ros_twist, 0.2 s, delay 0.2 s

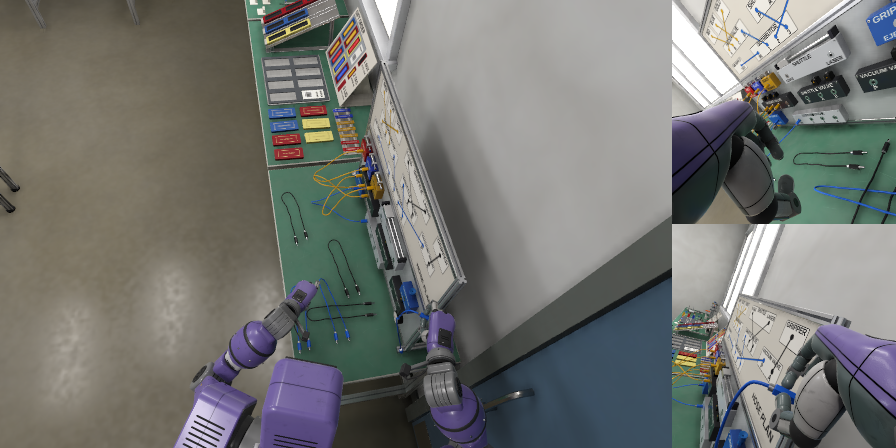R 463 -162 508, 53 29 -80, 83 2 56, 1, tips 18 35 107, 19 56 108, 6 45 63, -10 43 56. L 483 162 239, 35 -3 -94, -93 9 -35, 11, tips 17 -29 107, 18 -65 108, 7 -44 74, -10 -41 66. Base. Camera -19 -21 1576, 50 14 -85, 39 -92 8

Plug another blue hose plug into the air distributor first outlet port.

right_twist: {linear: {x: 0.000, y: 0.000, z: 0.000}, angular: {x: 0.00, y: 0.00, z: 0.00}}
right_gripper: {position: 0.000}
right_thumb: {thumb_x: 0.000, thumb_y: 0.000, thumb_z: 0.000}
right_index: {index_x: 0.000, index_y: 0.000, index_z: 0.000}
right_middle: {middle_x: 0.000, middle_y: 0.000, middle_z: 0.000}
right_ring: {ring_x: 0.000, ring_y: 0.000, ring_z: 0.000}
left_twist: {linear: {x: 0.000, y: 0.000, z: 0.000}, angular: {x: 0.00, y: 0.00, z: 0.00}}
left_gripper: {position: 0.011}
left_thumb: {thumb_x: 0.000, thumb_y: 0.000, thumb_z: 0.000}
left_index: {index_x: 0.000, index_y: 0.000, index_z: 0.000}
left_middle: {middle_x: 0.000, middle_y: 0.000, middle_z: 0.000}
left_ring: {ring_x: 0.000, ring_y: 0.000, ring_z: 0.000}
cmd_vel: {linear: {x: 0.000, y: 0.000}, angular: {z: 0.00}}
